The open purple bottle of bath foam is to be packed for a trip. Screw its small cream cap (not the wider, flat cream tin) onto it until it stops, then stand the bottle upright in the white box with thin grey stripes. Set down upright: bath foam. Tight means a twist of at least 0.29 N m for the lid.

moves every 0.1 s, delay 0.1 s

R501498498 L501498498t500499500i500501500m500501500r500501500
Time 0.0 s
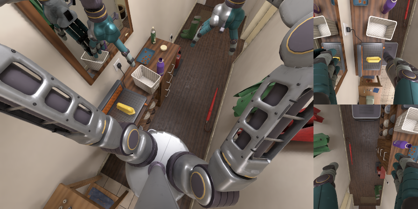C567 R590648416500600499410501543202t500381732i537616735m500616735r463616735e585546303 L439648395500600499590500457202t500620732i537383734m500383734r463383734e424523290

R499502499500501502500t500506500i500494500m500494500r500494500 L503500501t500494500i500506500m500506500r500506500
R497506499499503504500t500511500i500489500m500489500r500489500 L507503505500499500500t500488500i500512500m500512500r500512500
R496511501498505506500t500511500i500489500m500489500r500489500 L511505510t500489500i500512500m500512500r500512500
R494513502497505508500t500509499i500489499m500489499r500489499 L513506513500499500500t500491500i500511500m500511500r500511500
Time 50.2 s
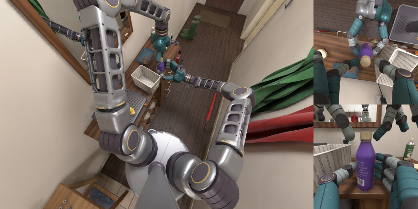C567 R511735441410499543543500590059t500454732i537543734m500542734r463541734e618658326 L510705442499600500474500404051t500546731i537343713m500467733r463337708e456558363

L501498499t500497501m500501502
Lt500496501m500504501
Lt500496500m500505500
Lt500495500m500506500
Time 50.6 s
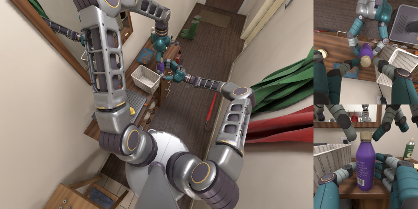C567 R511735441410499543543500590059t500454732i537543734m500542734r463541734e618658326 L510705443499600500474500404045t500542732i537343713m500468735r463337708e456558364

L500498499t500495500m500506500
Lt500495500m500500499
Lt500495500m500499499
Lt500495500
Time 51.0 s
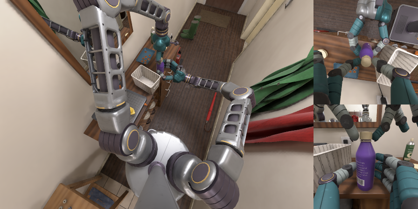C567 R511735441410499543543500590059t500454732i537543734m500542734r463541734e618658326 L510705443499600500474500404037t500536732i537343713m500471735r463337708e456558364

Lt500495500
Lt500495500
Lt500496499i500493494m500506499r500500499
Lt500489496i500497498m500520493r500504503
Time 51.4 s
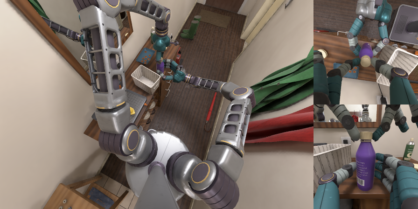C567 R511735441410499543543500590059t500454732i537543734m500542734r463541734e618658326 L510705443499600500474500404034t500532732i537343713m500470734r463337708e456558364

Lt500481492i500503503m500532487r500508506
Lt500478491i500511508m500534485r500508507
Lt500477491i500512509m500535485r500507505
Lt500478492i500509507r500505503
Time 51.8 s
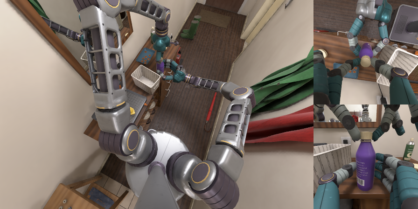C567 R511735441410499543543500590059t500454732i537543734m500542734r463541734e618658326 L510705443499600500474500404030t500530731i537350719m500472734r463351719e456558364

Li500502502r500505503
L501496498r500508505
Li500501500r500509506
L501496498i500503501r500509505
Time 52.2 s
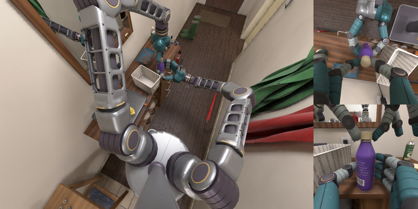C567 R511735441410499543543500590059t500454732i537543734m500542734r463541734e618658326 L510705443499600500474500404030t500530731i537357724m500472734r463359724e456558364

Li500505503
Li500508504
Li500508504r500504502
L501496498500502500500i500506503r500505502
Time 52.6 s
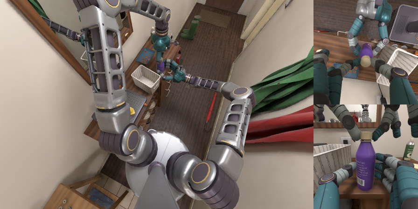C567 R511735441410499543543500590059t500454732i537543734m500542734r463541734e619658326 L510705443499600500474500404030t500530731i537365727m500472734r463367728e456558363

L500496499500505500500i500506503
L500497499500509500500i500506503r500504502
L500497499500512500500r500505502
L500497498500514500500
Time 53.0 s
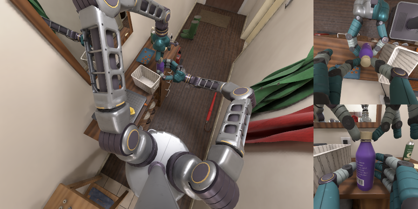C567 R511735441410499543543500590059t500454732i537543734m500542734r463541734e619658326 L510705443499600500465500406030t500530731i537372731m500472734r463372731e456558364

L501496498500515500500i500503501
L502496498500515501500
L501496499500515501500
L501497499500515500500
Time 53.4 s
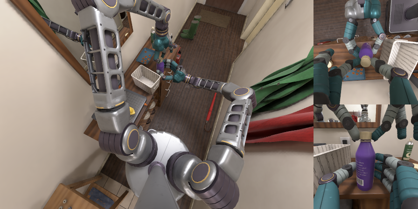C567 R511735441410499544544500590059t500453732i537542734m500541733r463540733e619658326 L510705443499600500447500415030t500531731i537376732m500472734r463376732e454559364

Rt500524493m500490499r500491499 L500497499500513500500
L500496498500510500500
hold
hold
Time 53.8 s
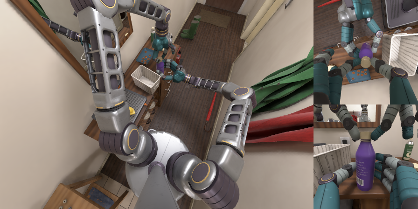C567 R511735441410499544544501590059t500454732i537542734m500541734r463541734e619658326 L510705442499600500435500424029t500531731i537376732m500473734r463376732e453560365

hold
Rt500522493i500488497m500491498r500492498 L500497499
hold
Rt500522494
Rt500523493m500490498 L500496499
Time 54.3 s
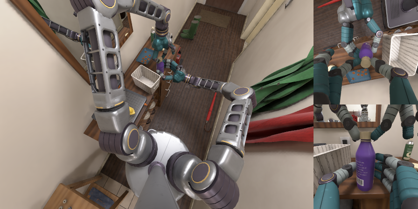C567 R511735441410499544544501590059t500454732i537542734m500541734r463541734e619658326 L510705442499600501435500424029t500531731i537376732m500473734r463376732e453560365

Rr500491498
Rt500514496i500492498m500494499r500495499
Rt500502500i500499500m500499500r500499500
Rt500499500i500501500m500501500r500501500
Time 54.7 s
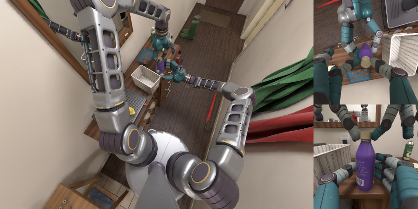C567 R511735441410499544544501590060t500454732i537542734m500542734r463541734e619658326 L510705443499600500435500424029t500531731i537376732m500473734r463376732e453560365

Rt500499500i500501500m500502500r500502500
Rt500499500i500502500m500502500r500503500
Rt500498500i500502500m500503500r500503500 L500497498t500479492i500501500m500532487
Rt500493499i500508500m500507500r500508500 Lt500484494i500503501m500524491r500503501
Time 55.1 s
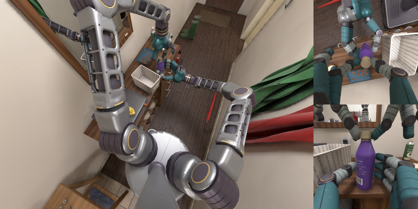C567 R511735441410499543543501590064t500451733i537545734m500544734r463543734e619658326 L510705443499600501435500424029t500530731i537376732m500473734r463376732e453560365

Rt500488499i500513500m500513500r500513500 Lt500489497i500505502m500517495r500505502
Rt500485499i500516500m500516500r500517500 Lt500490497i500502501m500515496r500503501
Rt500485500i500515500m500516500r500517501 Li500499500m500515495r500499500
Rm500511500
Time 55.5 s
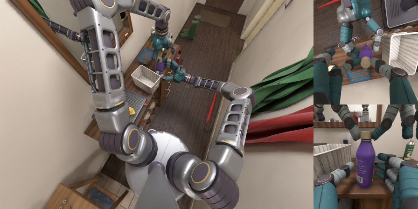C567 R511736441410499543543500590087t500441732i537557734m500556734r463556734e619658326 L510704443499600500434500425030t500531732i537380734m500472734r463380734e453560365

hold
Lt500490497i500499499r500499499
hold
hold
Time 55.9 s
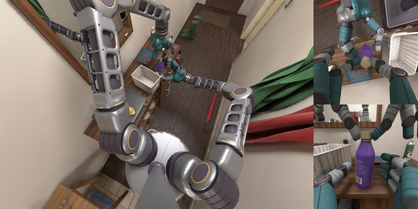C567 R511735441410499543543500590107t500431732i537566734m500566734r463567735e618658326 L510705443499600500434500425030t500531732i537377733m500472734r463378733e453560365

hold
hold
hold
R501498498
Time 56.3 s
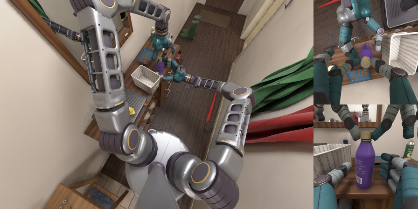C567 R511735441410499543543500590107t500431732i537566734m500566734r463567735e618658326 L510705443499600500434500425031t500531732i537377732m500472734r463377732e453560365

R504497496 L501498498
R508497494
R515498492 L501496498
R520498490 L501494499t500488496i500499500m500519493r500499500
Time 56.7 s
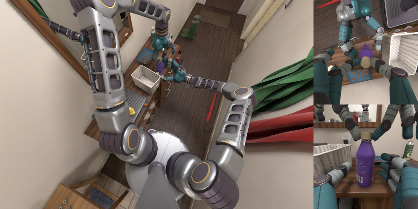C567 R512735440410499543543500590107t500431732i537566734m500566734r463567735e620658325 L510705442499600500434500425030t500531732i537377732m500472734r463377732e453560365

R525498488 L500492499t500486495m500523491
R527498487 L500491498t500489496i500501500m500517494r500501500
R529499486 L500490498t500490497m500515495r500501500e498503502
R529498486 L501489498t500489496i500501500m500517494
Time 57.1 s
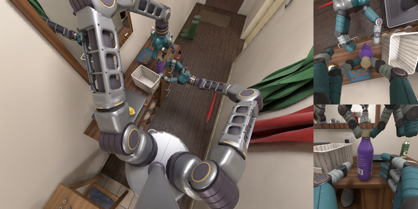C567 R522735436410499543543500590107t500431732i537566734m500566734r463567735e626656321 L509703443499600500434500425030t500531732i537376732m500472734r463376732e452559364

R527499486 L501488499t500487495i500499500m500521492r500499500
R525498487 L501488498t500484495i500498500m500524491
R522498488 L501490498t500482493m500528489r500499500
R518497490 L500492498t500480492m500531487
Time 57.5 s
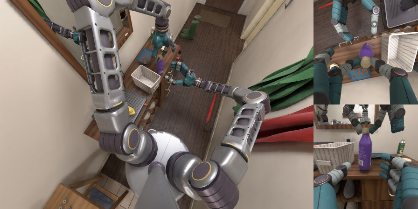C567 R533736431410499543543500590107t500431732i537566734m500566734r463567735e632654317 L510699443499600501434500425030t500531731i537376732m500472734r463376732e451558363

R511498492 L500493499t500478491m500534485
R506499495
R503499497
hold
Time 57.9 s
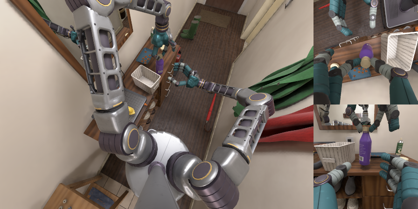C567 R539736428410499543543500590107t500431732i537566734m500566734r463567735e634653314 L510697443499600501434500425029t500530731i537375732m500473734r463376732e451557362

hold
L500497498
hold
hold
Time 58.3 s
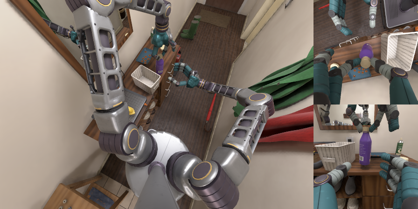C567 R539736428410499543543500590107t500431732i537566734m500566734r463567735e634653314 L510697443499600500434500425029t500530731i537375732m500473734r463376732e451557362

hold
L499498498
hold
hold
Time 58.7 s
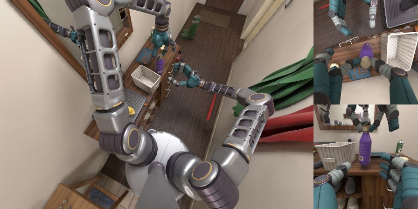C567 R539736428410499543543500590107t500431732i537566734m500566734r463567735e634653314 L509697442499600500434500425029t500530731i537375732m500473734r463376732e451557362

hold
L501494499
L501490499
L501484498
